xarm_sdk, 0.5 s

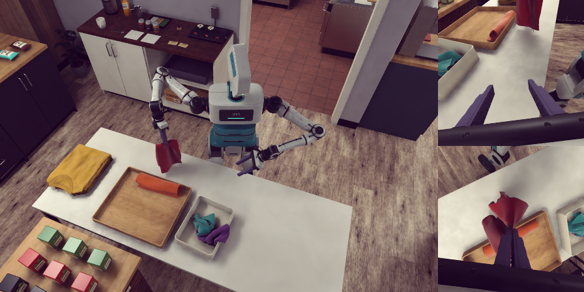R 223 -441 276, 24 11 -97, 80 55 26, 3. L 326 21 132, 5 -77 -64, -100 -7 0, 77. Base. Camera 1453 -102 1721, -64 0 -77, 0 100 -1
right.set_servo_cartesian([222.7, -440.8, 276.2, 165.0, 2.5, 123.9])
right.set_gripper_position(21)
left.set_servo_cartesian([326.5, 20.6, 132.1, 179.9, -50.3, -86.1])
left.set_gripper_position(508)
base.move(0.0, 0.0, 0.0)

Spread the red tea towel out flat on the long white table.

right.set_servo_cartesian([213.1, -445.6, 276.5, 164.9, 2.5, 122.8])
right.set_gripper_position(0)
left.set_servo_cartesian([326.3, 15.5, 132.2, 179.9, -50.3, -86.9])
base.move(-0.1, 0.0, 0.3)
